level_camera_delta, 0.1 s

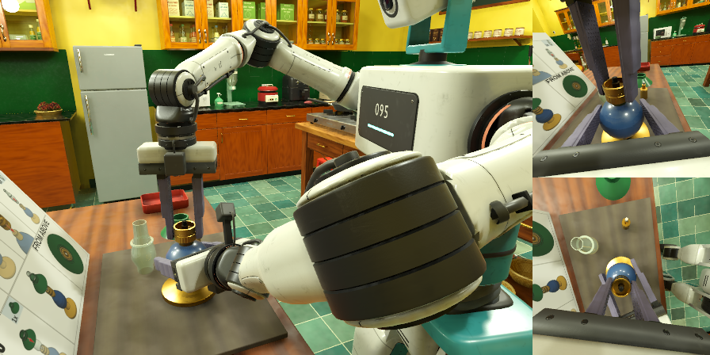R -155 296 588, 0 100 0, 100 0 6, 41. L -167 358 605, -57 34 75, 79 0 61, 85. Base. Camera 435, 0 31 95, 100 1 0

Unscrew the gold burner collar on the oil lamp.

R500500500500488500488 L500500500500500500491 B500500500
